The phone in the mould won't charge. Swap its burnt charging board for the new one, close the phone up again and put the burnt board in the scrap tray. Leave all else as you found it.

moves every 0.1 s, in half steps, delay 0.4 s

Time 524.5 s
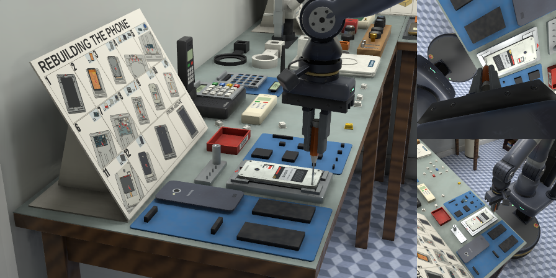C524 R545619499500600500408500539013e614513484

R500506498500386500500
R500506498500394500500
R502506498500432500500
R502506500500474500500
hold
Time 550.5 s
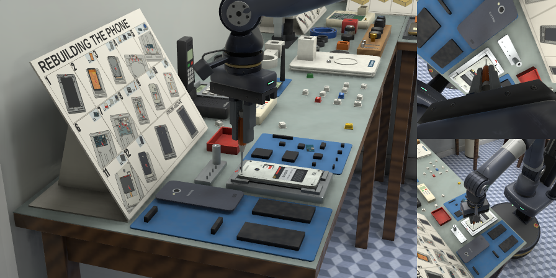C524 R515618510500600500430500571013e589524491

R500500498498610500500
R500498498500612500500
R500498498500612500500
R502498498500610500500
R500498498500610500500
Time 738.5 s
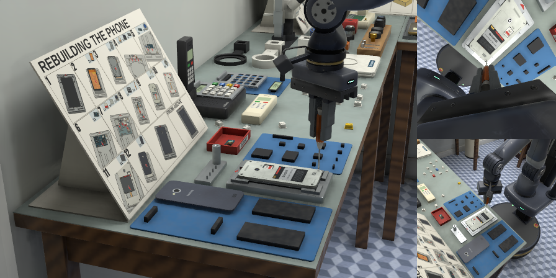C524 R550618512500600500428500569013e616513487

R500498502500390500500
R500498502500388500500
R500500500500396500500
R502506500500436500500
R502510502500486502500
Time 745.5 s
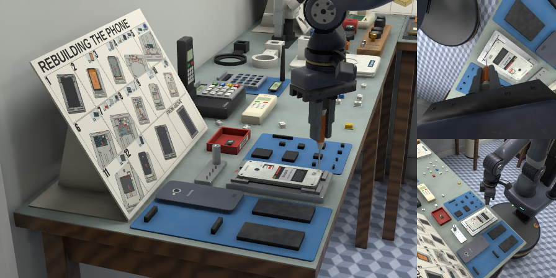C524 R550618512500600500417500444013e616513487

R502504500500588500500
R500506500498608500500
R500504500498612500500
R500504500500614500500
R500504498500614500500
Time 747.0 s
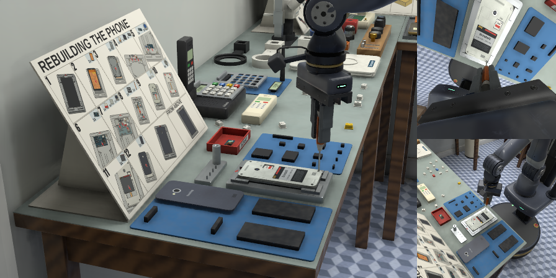C524 R550619512500600500475500597013e615513487

R502504500500612502500
R502504500500612502500
R502504500500614500500
R500504500498614500500
R502504502498614500500
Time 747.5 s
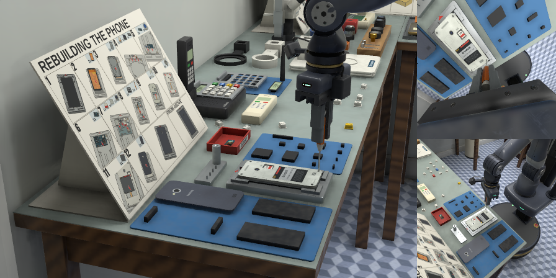C524 R550619511500600500571500570013e615513487

R502504502500614500500
R502504500500614500500
R502504500500612500500
R502504502500612500500
R502504502500614500500
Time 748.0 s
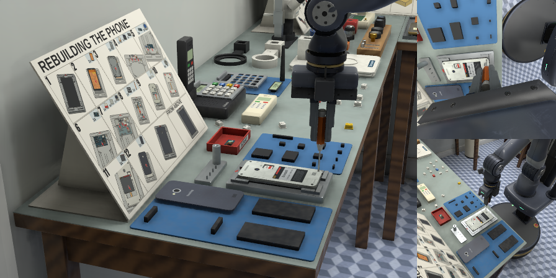C524 R550619511500600500596500473013e616513487

R502504502500614498500
R500506502500606498500
R502506500500566500500
R502506500500526500500
hold
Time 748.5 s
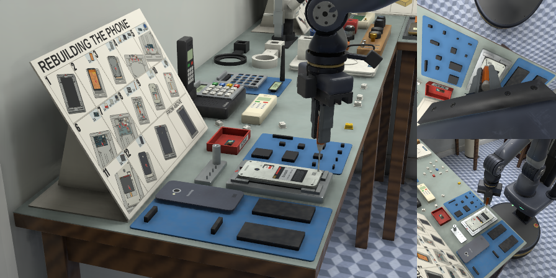C524 R550619512499600500525500403013e616513487

hold
R502500502
R502494502500492500500
R502494500500454500500
R500496500500412500500
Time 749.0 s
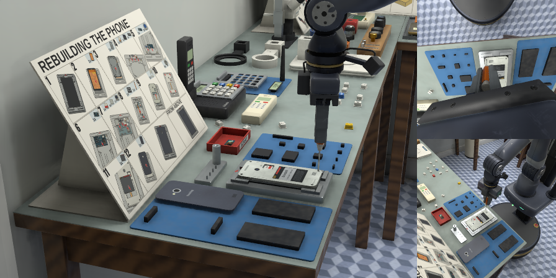C524 R550619512500600500485500401013e616513487

R500498500500392500500
R502498500500390500500
R502498500500390500500
R500500502500390500500
R500500502500388500500
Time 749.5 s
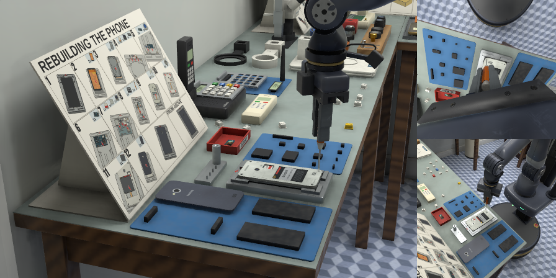C524 R550618512500600500529500404013e616513487

R502498500500390500500
R502498500500388500500
R500500500500390500500
R500500500500388500500
R502500500500388500500
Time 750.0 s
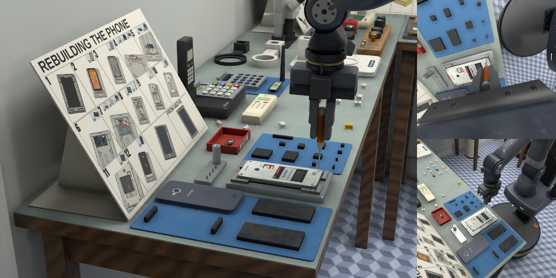C524 R550618512500600500597500477013e616513487

R502500502500390500500
R500500502500388500500
R500498500500388500500
R500498500500388500500
R500500500500390500500
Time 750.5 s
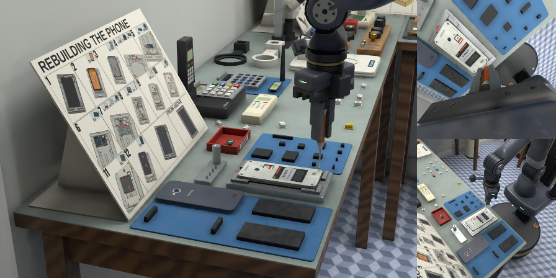C524 R550618511500600500569500572013e616513487

R500500500502388500500
R502500500502390500500
R502500502500390500500
R502500502500388500500
R500500500500390500500
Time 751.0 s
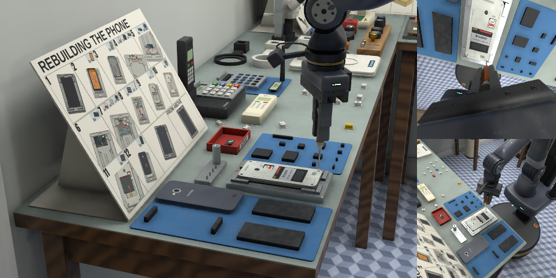C524 R550618512500600500472500596013e616513487

R500498500500388500500
R500498500500388500500
R502500502500390500500
R502500502500388500500
R502500500500388500500
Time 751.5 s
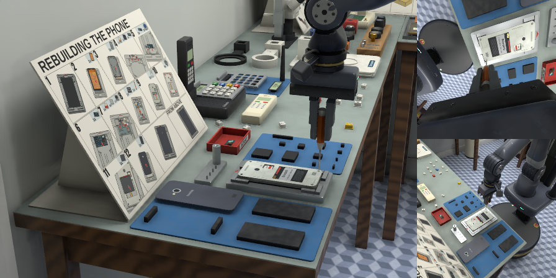C524 R550618512500600500403500524013e616513487

R500500500500396500500
R500504500500434500500
R500510502500484500500
R500508502500544500500
R500506502500588500500
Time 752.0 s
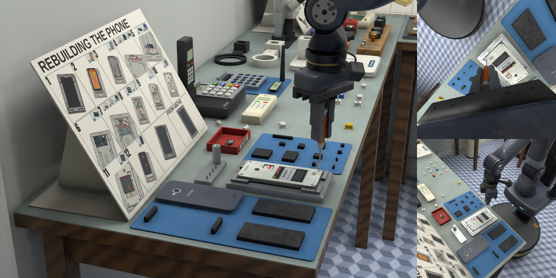C524 R550619512500600500430500428013e616513487

R500506502500608500500
R500504500500612502500
R500504500500614502500
R500504500500614500500
R500504500500612500500
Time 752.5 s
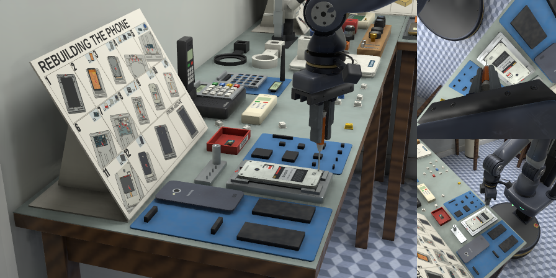C524 R550619512500600500415500447013e615513487

R500504500500612500500
R500504500500614500500
R500504500500614500500
R502504500500614502500
R502504500498612502500
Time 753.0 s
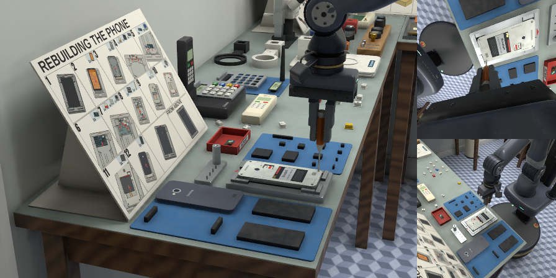C524 R550619512500600500411500546013e615513487

R502504500498614500500
R500504500498612500500
R500504500500614500500
R500504500500614500500
R500504500498616500500
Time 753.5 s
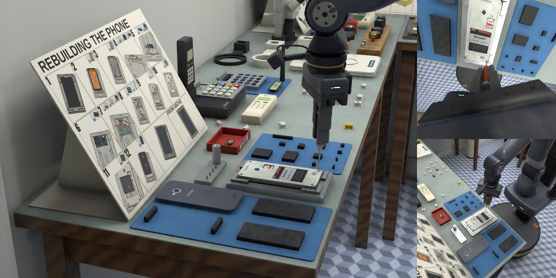C524 R550619512499600500496500600013e616513487

R502504500498616500500
R502504500500616500500
R502504500500616500500
R500504502498614502500
R500502502498616502500
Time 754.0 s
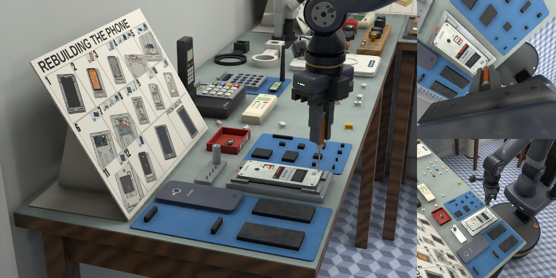C524 R550619512500600500584500554014e615513487

R500502500500614500500
R500502500500616500500
R500502500500614502500
R500502502500614502500
R500502500500614502500
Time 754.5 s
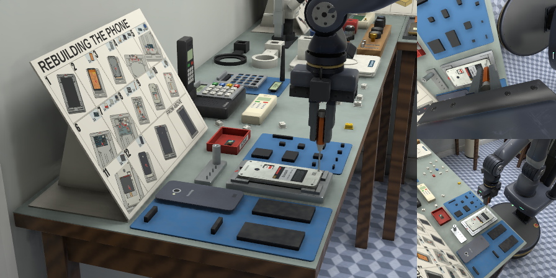C524 R550620512500600500589500454014e615513487

R500502500500606502500
R500502502500568500500
R500500502500526500500
hold
hold
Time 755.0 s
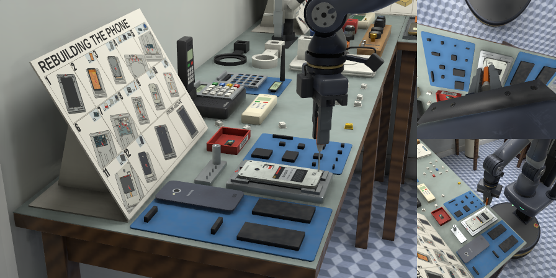C524 R550620512500600500505500400014e615513487

R500500500500486500500
R502498502500468500500
R502496502500448500500
R502496500500432500500
R500496500500418500500
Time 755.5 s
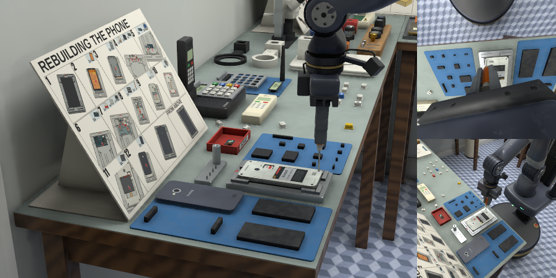C524 R550620512500600500487500401013e615513487

R500496500500408500500
R502496500500400500500
R502496500500404500500
R502498500500440500500
R500498502500478500500
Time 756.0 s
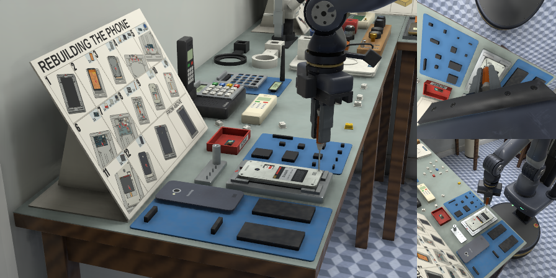C524 R550619512500600500546500411013e616513487

R500500502
hold
hold
hold
R500498498500454502500
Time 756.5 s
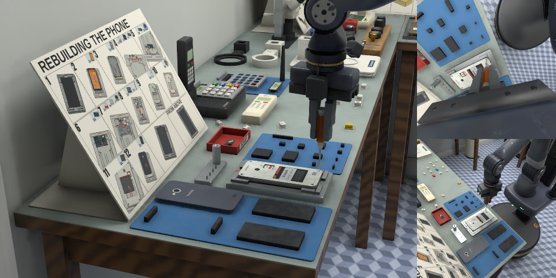C524 R550618512500600500586500449013e616513487

R498496498500410500500
R497496495500394500500
R496498493500394500500
R498498490500394500500
R498498488500394500500
R495498485500394500500
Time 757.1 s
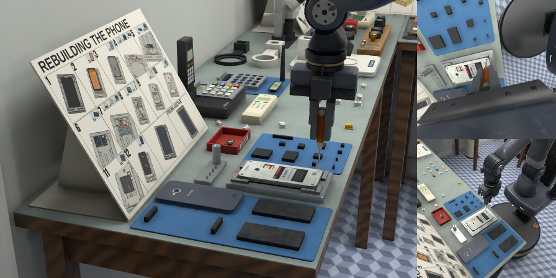C524 R550618511500600500598500479013e616513487

R495498485500394500500
R495498485500392500500
R495498483500392500500
R494498481500394500500
R493500483500394500500
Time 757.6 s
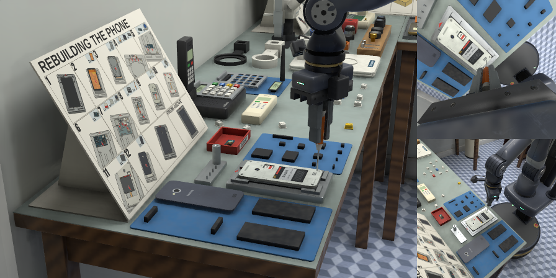C524 R549618508500600500570500571013e616513486

R493500483500392500500
R495500483500392500500
R497500484500394500500
R497500486500394500500
R497500486500392500500
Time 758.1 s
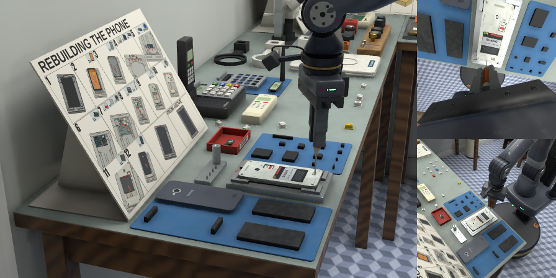C524 R547618503500600500477500597013e615513485

R498500488500394500500
R498500492500394500500
R499500496500394500500
R500500498500392500500
R500500500500394500500
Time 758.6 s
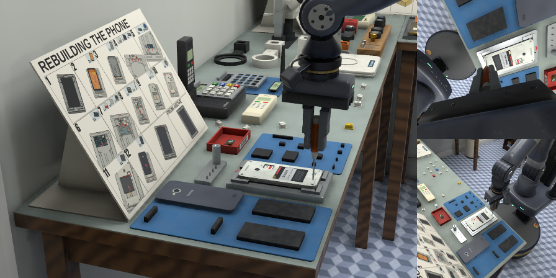C524 R545618499500600500405500533013e615513484

R500500502500394502500
R502500502500400502500
R502500502500438500500
R500500500500478500500
R500500500
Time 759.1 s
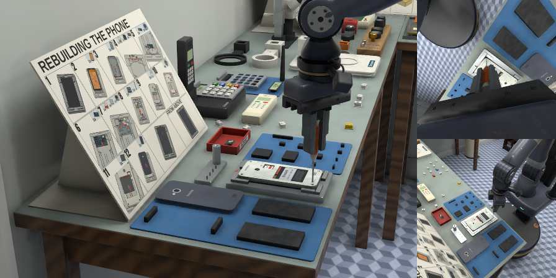C524 R545618498500600500422500438013e614513484

R502500500500500500500
hold
R502504502
R502510502500508500500
R500508502500546500500
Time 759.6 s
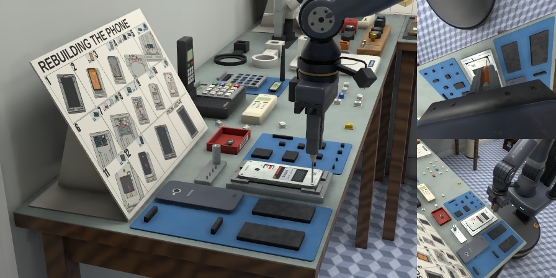C524 R545618498500600500459500409013e614513484

R500506500500588500500
R500506500500608500500
R500504500500610500500
R500504500500612500500
R500506500500614500500
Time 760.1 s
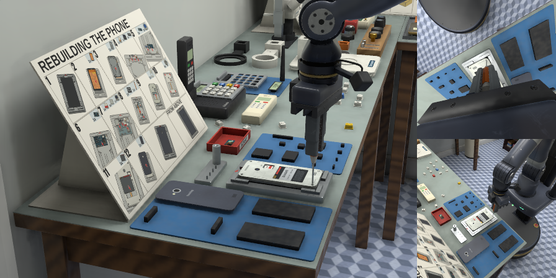C524 R545619498500600500439500421013e614513484

R500506500498614500500
R500506502498612500500
R500504500500612500500
R500504500500612500500
R500504500500612502500
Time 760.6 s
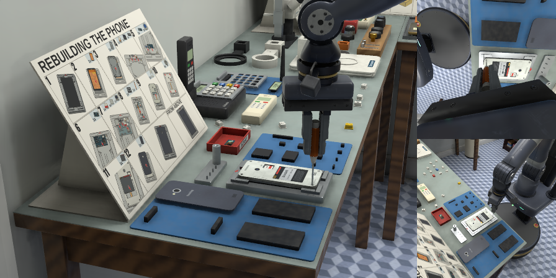C524 R545619498500600500401500513013e613514484

R500504502500612502500
R500504502500614500500
R500506502498612500500
R500506500500614502500
R500504500500614502500
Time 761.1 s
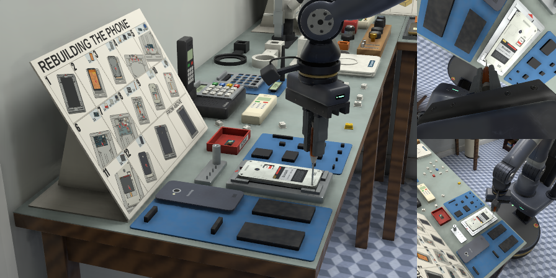C524 R545619498500600501461499592013e613514484

R500504500500612500500
R500504502498612500500
R500506502500612502500
R500506502500612502500
R500504502500612500500
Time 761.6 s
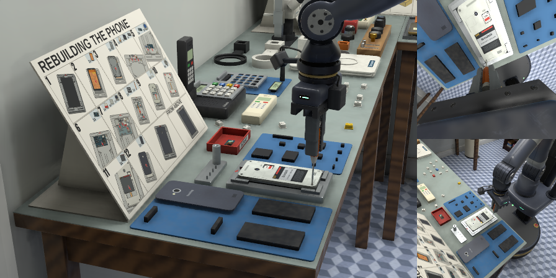C524 R545619498500600500560500580013e613514484

R500504502500614500500
R502504502500614500500
R502506502502612502500
R502506502502612500500
R502506502500614500500
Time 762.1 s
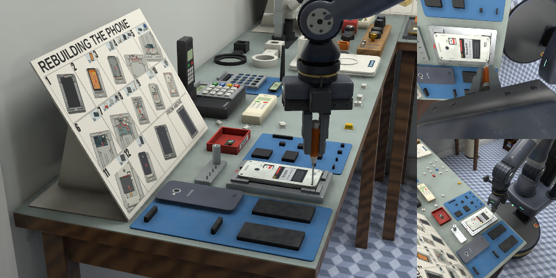C524 R545619498500600499599499488013e613514484

R502506502500614500500
R502506500502604500500
R502506500502564500500
R502506502500524500500
hold
